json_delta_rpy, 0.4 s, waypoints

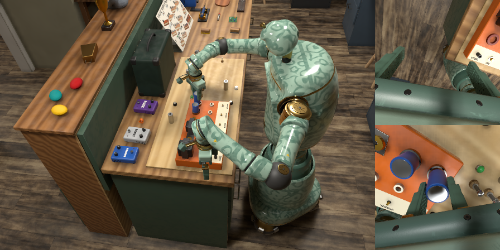R 503 -126 930, 0 0 -100, 59 -81 0, 34. L 440 400 1043, 0 0 -100, 0 -100 0, 110. Base. Camera 389 1149 2079, 10 -68 -73, -100 -5 -8

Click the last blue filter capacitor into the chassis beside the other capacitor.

{"right": {"position": {"x": 0.2, "y": -0.3, "z": -4.4}, "rotation": {"roll": 0.1, "pitch": -0.3, "yaw": -0.4}, "grip": 0.21}, "left": {"position": {"x": -0.1, "y": 0.0, "z": -0.1}, "rotation": {"roll": -0.2, "pitch": -0.2, "yaw": 0.0}}}
